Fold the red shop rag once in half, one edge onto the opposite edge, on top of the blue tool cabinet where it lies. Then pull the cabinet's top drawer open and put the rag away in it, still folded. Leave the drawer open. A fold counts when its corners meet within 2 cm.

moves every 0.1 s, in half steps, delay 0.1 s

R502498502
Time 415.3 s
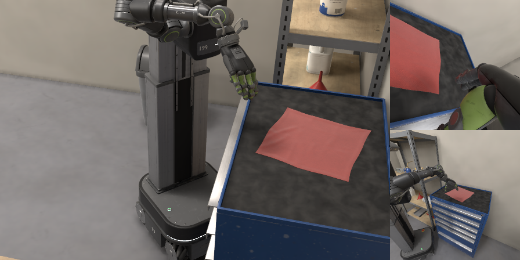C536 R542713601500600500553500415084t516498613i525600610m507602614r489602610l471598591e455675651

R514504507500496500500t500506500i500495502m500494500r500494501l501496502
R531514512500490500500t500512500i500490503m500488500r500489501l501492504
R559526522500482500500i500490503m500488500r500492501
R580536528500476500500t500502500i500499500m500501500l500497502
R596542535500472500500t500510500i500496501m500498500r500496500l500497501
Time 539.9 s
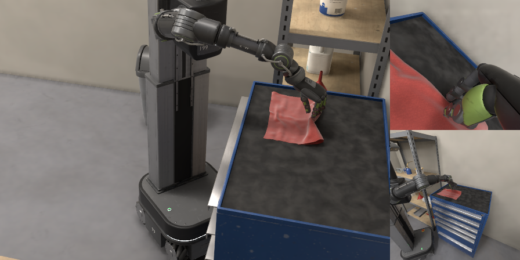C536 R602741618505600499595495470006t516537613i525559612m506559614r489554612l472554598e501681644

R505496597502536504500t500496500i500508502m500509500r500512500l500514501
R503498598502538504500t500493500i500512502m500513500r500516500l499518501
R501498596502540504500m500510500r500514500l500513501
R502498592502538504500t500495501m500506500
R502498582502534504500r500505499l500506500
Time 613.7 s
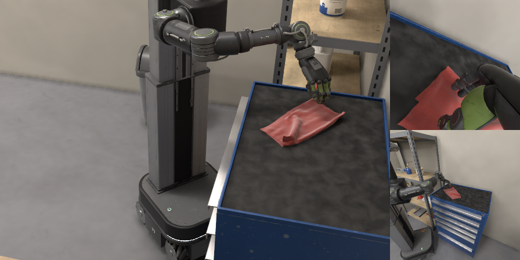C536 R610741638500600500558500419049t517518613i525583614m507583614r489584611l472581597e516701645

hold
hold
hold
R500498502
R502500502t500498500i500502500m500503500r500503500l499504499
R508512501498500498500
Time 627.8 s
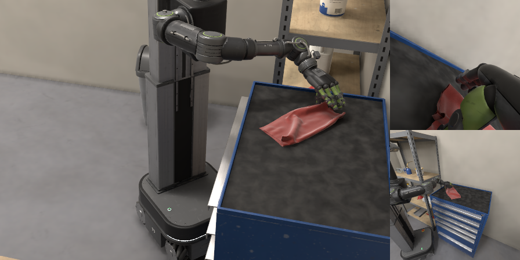C536 R619747633521593470553463424084t517500613i525601609m506602614r489600610l471597591e519704647

R489502517t500498500
R489502517t500497500
R489502517
R489502517t500496500
R489502519
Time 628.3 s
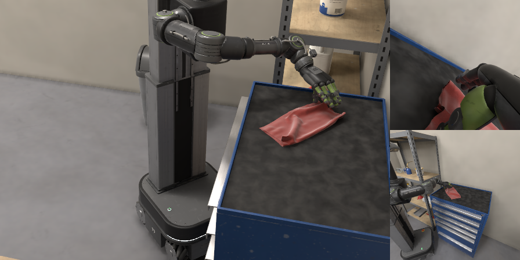C536 R617747637521593469553463424084t517500614i525601609m506602614r489600610l471597591e518704646

R489502519t500496499
R489502517
hold
Rt500496499
hold
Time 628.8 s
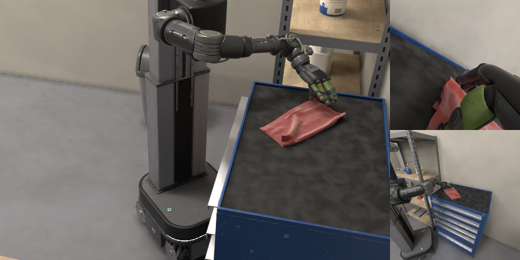C536 R615747640521593469553463424084t516498614i525601609m506602614r489600610l471597591e517703646

hold
R500492502e496502498
R500480504e496500498
R498472504500500500500t500499499
R496476506502500502500t500502500
R493486510508500505500
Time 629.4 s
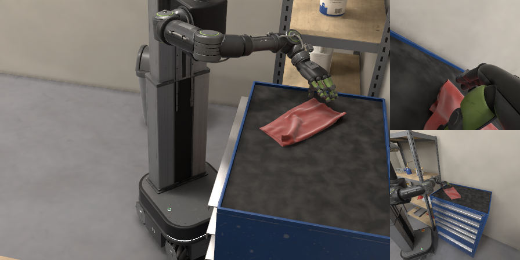C536 R614743640520593470553464423084t516496613i525601609m506602614r489600610l471597591e517702645

R493498514515500509500
R491504515519500513500
R489506517519500513500
R489506517517500513500
R491504513513500511500
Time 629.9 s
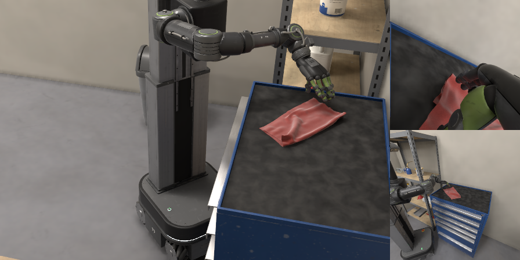C536 R612744644511598483556480419084t516497613i525601609m506602614r489600610l471597591e517702645

R495502510510500507500
hold
hold
hold
R500500500t500507501i500495502m500495500r500495501l501496502
R500502500500500500500t500513500i500490503m500489500r500489501l501492504
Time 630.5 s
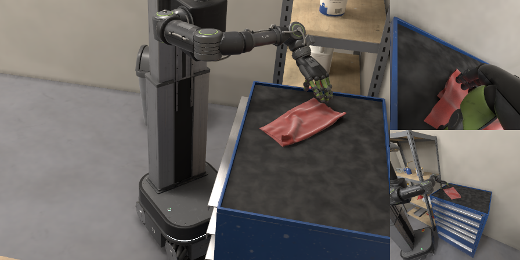C536 R611744645509599488556485419084t516498613i525600610m506601614r489599611l471596592e517702646

R500504500502500502500t500513500i500490503m500489500r500489500l501491504
Rt500511500i500490503m500489500r500491499l500490504
R500502502504500502500t500511500i500489502m500489500r500493499l500490503
R500502502t500511500i500489501m500489500r500489500l500492502
R500504502502500502500t500510500i500491501m500488500r500488500l501491502
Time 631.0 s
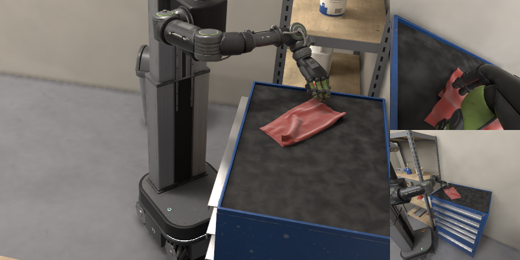C536 R611745645507599490556488418051t516516614i525584613m506584615r489583611l472581598e517702646

R500504502502500502500t500509500i500490501m500493500r500495500
Rt500503500m500494500r500495500l501500500
R500502500504500502500t500503500i500497500m500496500l500498500
R498502500t500500499i500502500m500499500
R498504500t500509498i500498500m500497499
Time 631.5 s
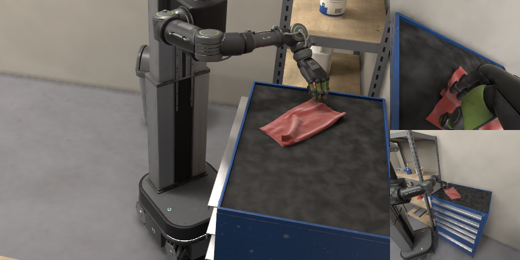C536 R611746645505600492556490418035t517524613i525575614m506574615r489574611l472576598e518703646

R500504502502500500500t500502500i500501500m500499500l500503500
R500502502502500502500t500505499i500499500m500498499l500500501
R500502502504500502500t501515496i499493500m500495499
R500502502t500500501i500501500m501500500l500498500
R500504502502500502500t501509498i500496500m500498500l500499500
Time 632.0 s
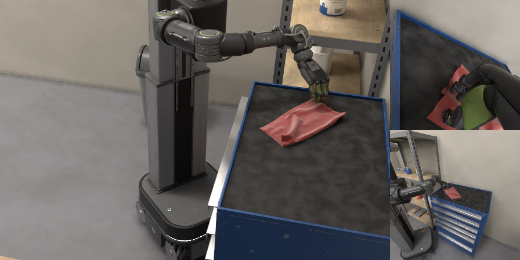C536 R611747645504600494557493418020t517535611i525572614m506571613r489574611l472575599e518703646

R500502500502500502500t499491502i500502500m500503501
R500502500
R500502502502500500500i500501500
Rt500496501e498510498
R500500502502500500500
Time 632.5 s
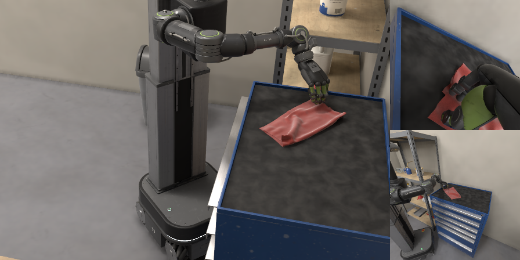C536 R611748645503600496557495418029t516527613i525572614m506573614r489574611l472575599e518704646

hold
hold
hold
R498506502500500502500
R498512502502500502500
R500516502504500502500
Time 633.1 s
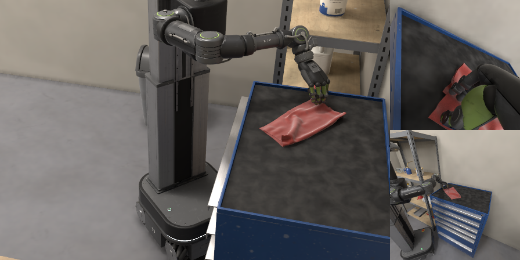C536 R611749645502600496557496418030t516526613i525572614m506573614r489574611l472575599e518705646

R500514502504500502500
R500510502
hold
hold
R500502502496500498500
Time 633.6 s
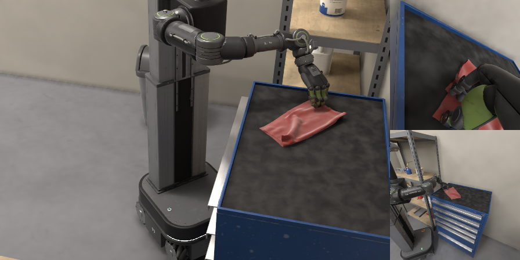C536 R611751645501600498557498418030t516527613i525572614m506574614r489574611l472575599e519706646

R498500502492500495500
R498500502490500493500
R498500502490500493500
hold
hold
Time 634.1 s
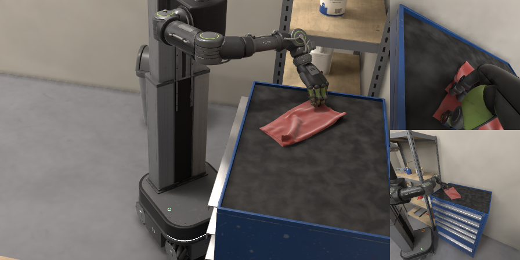C536 R611751645505600493557491418030t516527613i525572614m506574614r489574611l472575599e518705646

hold
R502502496498500500500
R507502490
R509502487
R509502487498500498500
R509502489
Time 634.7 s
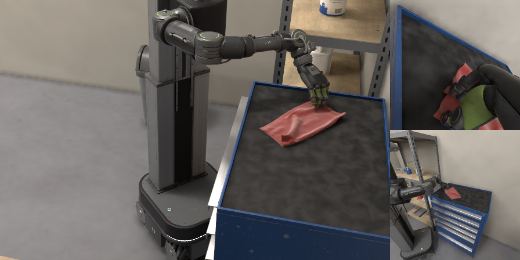C536 R612751643506600492557490418030t516527613i525572614m506574614r489574611l472575599e518705646

R507502488496500498500
hold
R502502496
hold
hold
hold
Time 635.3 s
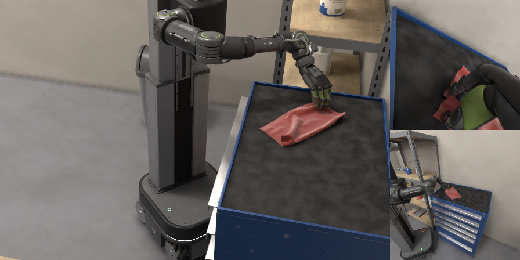C536 R614751641507599490557488418030t516526613i525572614m506574614r489574611l472575599e519705646

R498504506
R493504510
R491502513
R491502515e498504498
R491502515t500497501e498504498
R489502515t500496501e494506496
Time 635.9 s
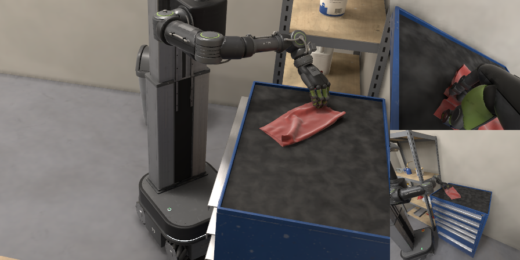C536 R612751644507599490557488418028t516529613i525572614m506574614r489574611l472575599e518705646

hold
Rt500496501
hold
Rt500496501
hold
R498504502504500502500t500496500
R498506500508500507500
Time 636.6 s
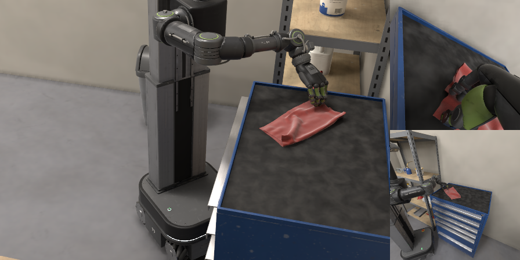C536 R611751645507599490557488419030t516527614i525572614m506574614r489574611l472575599e517705645

R498506500511500509500t500496500
R500506498511500509500
R498504498510500507500t499496501
R498504500
hold
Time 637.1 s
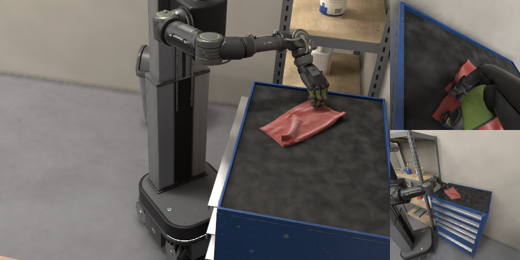C536 R611751645501600499557498418032t516525613i525572614m506574614r489574611l472575599e518706646

Rt499499500
hold
Rt500504500i500497500m500497500r500497500l500501500
R500502498t500506500i500494500m500495500r500494500l500499500
R502502496498502500500t500506500
R504502494t500507500i500496500m500495500r500494500
R504502496496500498500t500506500i500498500m500495500r500494500
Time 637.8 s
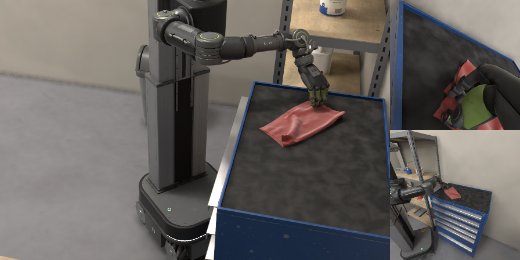C536 R611751644501600498557498418022t516530614i525567613m506569614r489568611l472574599e519705646

R502502496496500498500t500506500i500497500m500495500r500494500
R502502494496500498500t501507499i500495499m500495500r500494500l500504500
R502502494t500507499m500495500r500494500
R504502494t500507500m500495500r500494500
R504502494502500500500i500498500m500495500r500494500l500501500
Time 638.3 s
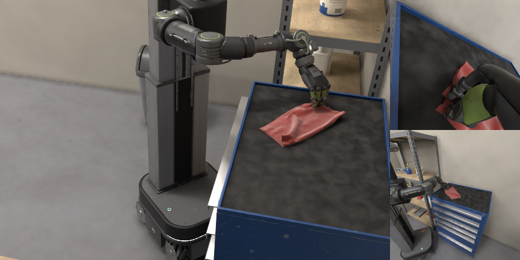C536 R612751643502600496557496418007t516539613i525561612m506561614r489560612l472578598e519705646

R504502494504500502500t500505500m500495500r500493500
R502502496502500502500t501505499i500498500m500495500r500493499
Rt501507498i500496499m500495500
R500502500t501507498i500496499m500495500
Rm500494499
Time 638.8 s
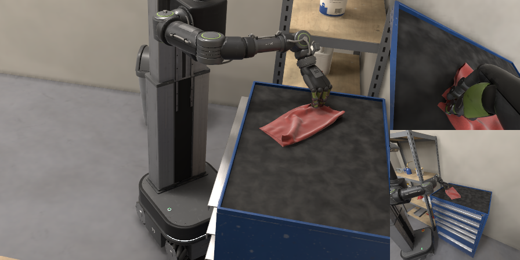C536 R613751642501600497557497418000t516542614i525559612m506556615r489551611l472578598e519705647

Rt500502500i500496499m500499499
Ri500496499
Ri500496499
Ri500495498
Rt501507498i499499499m500498499
R500498500t502511497i499497499m500496499
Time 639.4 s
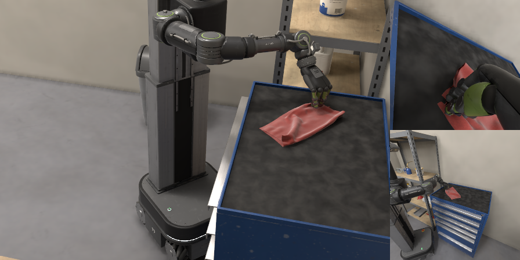C536 R613751642501600497557497418000t515541614i525554611m506556615r489551611l472578598e519705647

R502492498t502516495i499496499m500495498l500499500
R502486496
R504484496
R504482496502500500500t502515495i499495498m499494498l500502500
R504480494l500503499
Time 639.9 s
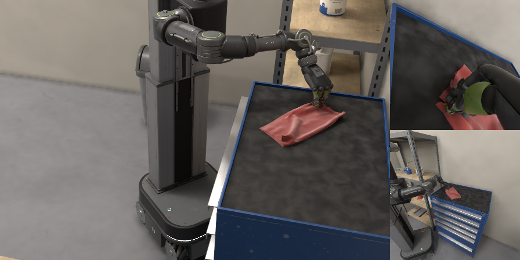C536 R614749641501600498557497418000t516543613i525554611m507556615r489551611l472577598e520704647

R505478492502500502500
R507480492502500502500t503516494i499495498m500492497
R506484494l500505499
R502492498502500500500l500506499
hold
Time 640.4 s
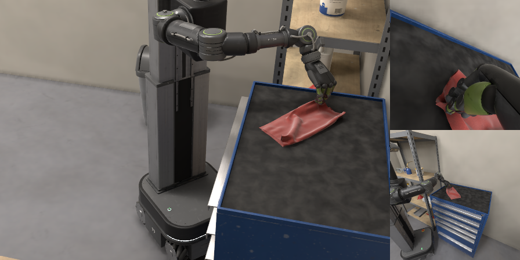C536 R615745639500600500557500418000t516543613i525554610m508556616r489551611l472582597e521703649

Rm498492497
hold
hold
hold
R500506500e504508500
R500512500e500514498
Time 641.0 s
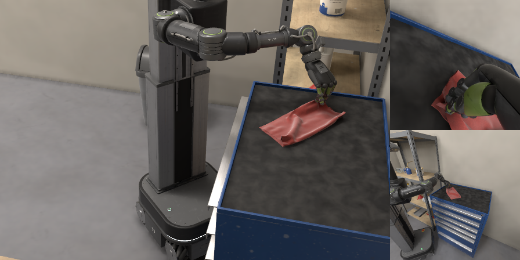C536 R615745639500600500557500418000t516543613i525554610m507555616r489551611l472586596e521703648

R500516498
R502514498500500500500
R502512496504500504500
R504508496511500509500
R506506494517500511500
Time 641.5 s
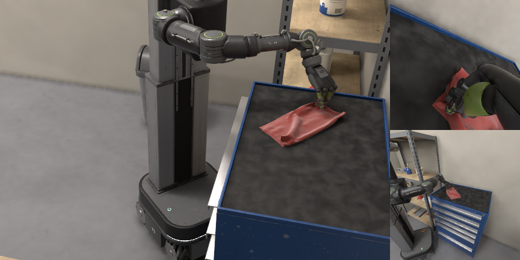C536 R615749638497600503557504418000t516543613i525554610m507555616r489551611l472586596e522705649

R507506490521500513500
R507506492519500513500
R504504494513500511500
R502502500508500505500
hold
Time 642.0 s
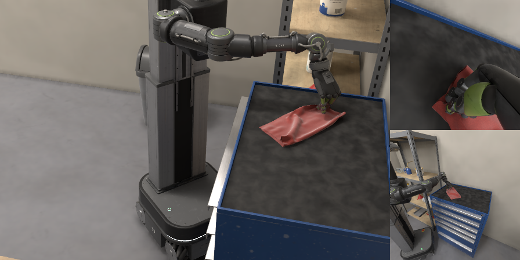C536 R617750636488598517556521419000t516543613i525554610m507555616r489551611l472586596e528706655

hold
hold
R500498500
hold
hold
hold
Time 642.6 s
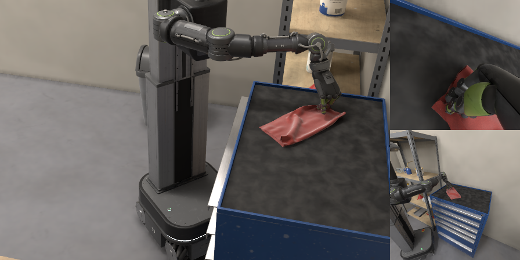C536 R617750636488598517556521419000t516543613i525554610m507556616r489552611l472585597e528706655

Rt502513496i499497499m500495498r500502501l500499500
Rt501501499i500506502m500505500r500506501l500495501
Rt500488500i500515503m500514499r500516501l500494502
Rt501487500i501518503m500517498r500518500l500494502
Rt500482500i499517502m500515498l500497501
Rt500489500i499510501m500508499r500509499l501495501
Rr500506499
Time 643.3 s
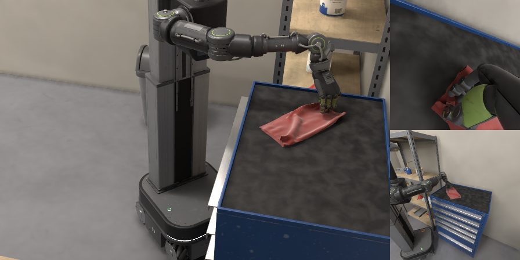C536 R617750636488598517556521419027t516529613i525571614m507573614r489570612l472578598e528706655

Rt500498500
hold
Rr500501500l500499500
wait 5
R498496502
R498494502
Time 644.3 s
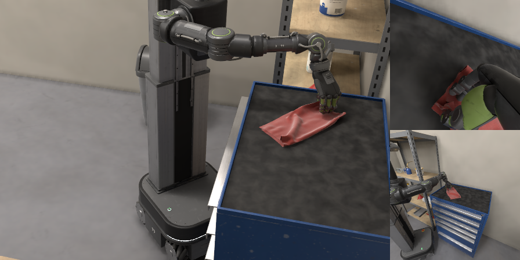C536 R617750636488598517556521419029t516527613i524571614m507573614r489574611l472575599e528706655

hold
R500492502498500500500
R500492502496500498500
R498486504492500495500
R496482504489500491500
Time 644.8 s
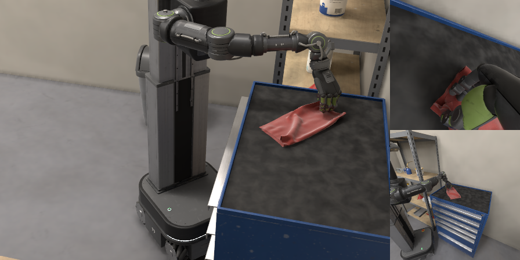C536 R617749636489598516556519419029t516527613i524572614m507573614r489574611l472575599e527705654

R494474504485500489500
R490468503483500489500e472494476
R486464503485500489500e472490476
R486464501487500491500e473490480
R488472501490500493500e481486487
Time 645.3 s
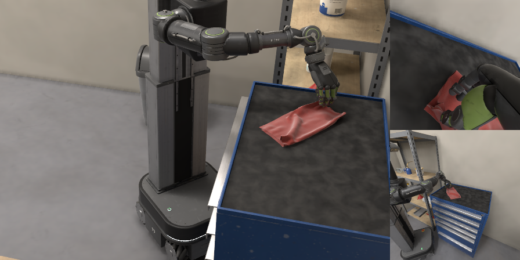C536 R615742636498600503557504418029t516527613i524572614m507573614r489574611l472575599e521702649

hold
R498496502
hold
hold
R499506516506500504500
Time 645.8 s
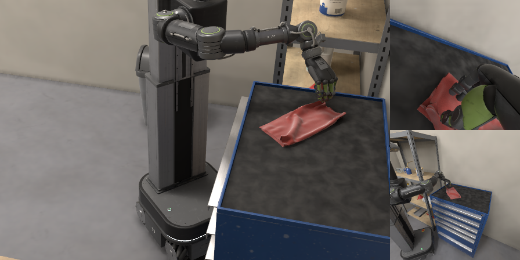C536 R614740636500600500557500418029t516527613i524572614m507573614r489574611l472575599e520701648

R498512528509500509500
R499518538515500511500
R499520538515500511500
R498520532513500509500
R498518522508500507500
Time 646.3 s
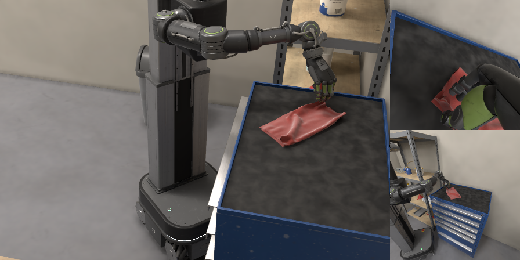C536 R613744643493599510556512418029t516527613i524572614m507573614r489574611l472575599e523703650

R499516512504500502500
R500518504
R500518500
R502518498500500500500
R502516498
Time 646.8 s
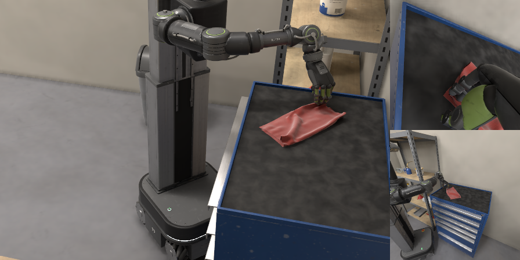C536 R614748645491599512556515419029t516527613i524572614m507573614r489574611l472575599e524704651

R502516500
R500510500
Rm500500501
Ri501502500
hold
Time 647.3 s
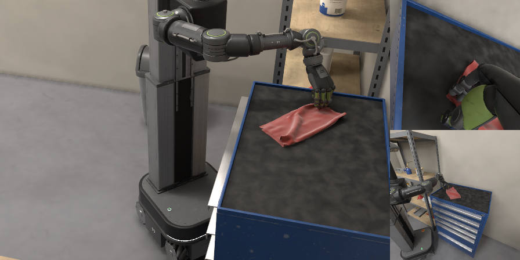C536 R614750644491599512556515419028t516527613i525571614m507572614r489574611l472575599e524705651

Ri501503500
R498498502
R498486504i500504500m500502500e502504500
R500476502i500505500e502498502
R500470498498500498500i500503500
R501470488494500496500i500502500
R500472478487500491500
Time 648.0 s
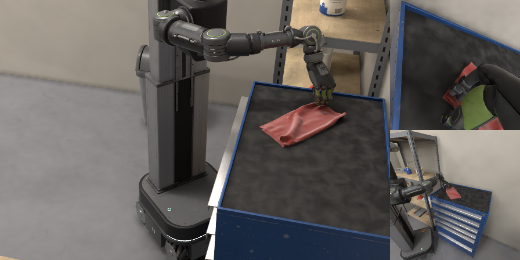C536 R614746644492599512556514419030t516527613i525572614m507574614r489574611l472575599e524704651

R500474470483500489500m500499500
R498476470483500489500
R499482480489500491500
hold
R500496498
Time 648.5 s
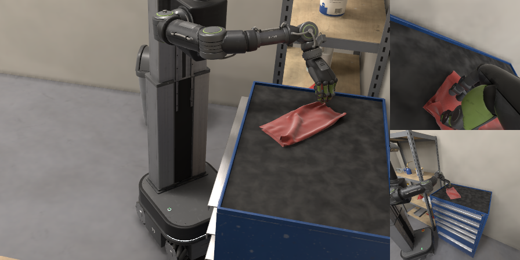C536 R614741637500600501557501418029t516527613i525571614m507573614r489574611l472575599e521701648

R500498502498500500500
hold
hold
R487496483t500498500i500504500m500502500r500502500l500502500
R476492464t500493500i500510500m500508500r500507500l500507499
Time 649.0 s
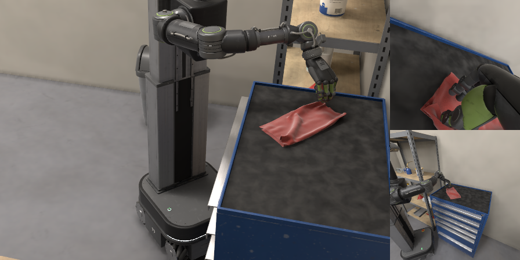C536 R614741637500600500557500418029t516527613i525571614m507573614r489574611l472575599e520701648

R460484435t500493500r500507500e460500471
R449480422e450504466
R442482412e444502466
R440486410e444500470
R440490416e444502474
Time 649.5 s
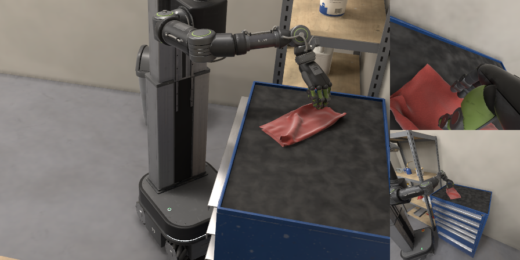C536 R604738619500600500557500418044t516520613i525579614m507581614r489581611l472581598e508701640

R441496426e448508476
R439504430e447510478
R439508432e445510482
R439510432e451514485
R442510436
